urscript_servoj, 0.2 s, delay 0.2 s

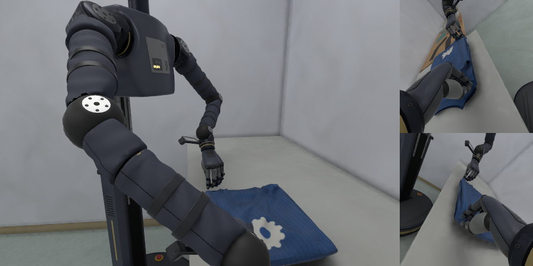R joints 40 38 -65 43 124 -83 -126, 441 -273 60, -10 32 -94, -28 90 34, 2, tips 14 37 124, 21 54 126, 4 55 124, -12 51 121, -27 50 110. L joints 27 42 -92 112 -7 -35 49, 294 34 61, 8 -11 -99, -57 81 -14, 0, tips 14 -45 123, 22 -52 126, 3 -49 125, -13 -51 121, -28 -52 110. Torso joints 907. Base. Camera 541 -675 447, -36 90 -23, 93 37 -2
servoj([0.6926, 0.6715, -1.1326, 0.7517, 2.1645, -1.4514, -2.1937]) # right
rq_move(249) # right
set_thumb([0.014, 0.037, 0.124]) # right
set_index([0.021, 0.054, 0.126]) # right
set_middle([0.004, 0.055, 0.124]) # right
set_ring([-0.012, 0.051, 0.121]) # right
set_little([-0.027, 0.050, 0.110]) # right
servoj([0.4631, 0.7394, -1.6022, 1.9568, -0.1285, -0.6042, 0.8603]) # left
rq_move(255) # left
set_thumb([0.014, -0.045, 0.123]) # left
set_index([0.022, -0.052, 0.126]) # left
set_middle([0.003, -0.049, 0.125]) # left
set_ring([-0.013, -0.051, 0.121]) # left
set_little([-0.028, -0.052, 0.110]) # left
set_torso([0.907])
set_base([0.000, 0.000, 0.0000])

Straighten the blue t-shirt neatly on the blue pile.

servoj([0.6926, 0.6707, -1.1329, 0.7497, 2.1641, -1.4506, -2.1941]) # right
rq_move(255) # right
set_thumb([0.020, 0.075, 0.104]) # right
set_index([0.019, 0.030, 0.115]) # right
set_middle([0.005, 0.048, 0.120]) # right
set_ring([-0.011, 0.046, 0.119]) # right
servoj([0.4708, 0.7405, -1.6039, 1.9682, -0.1183, -0.6146, 0.8556]) # left
rq_move(242) # left
set_thumb([0.014, -0.034, 0.123]) # left
set_index([0.023, -0.059, 0.127]) # left
set_middle([0.002, -0.060, 0.126]) # left
set_ring([-0.013, -0.060, 0.122]) # left
set_little([-0.028, -0.057, 0.110]) # left
set_base([0.000, 0.000, -0.0001])
